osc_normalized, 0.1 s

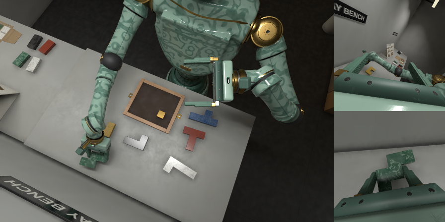R 711 -197 917, 54 8 -84, 16 -99 1, 71. L 399 68 1312, 40 -92 -7, -88 -40 25, 110. Base. Camera 649 105 1823, -28 -11 -96, -40 92 1

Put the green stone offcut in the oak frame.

[-0.109, 0.031, 0.064, 0.000, 0.000, -0.016, -0.10, 0.000, 0.000, 0.000, 0.000, 0.000, 0.000, -1.00, 0.000, 0.000, 0.000]
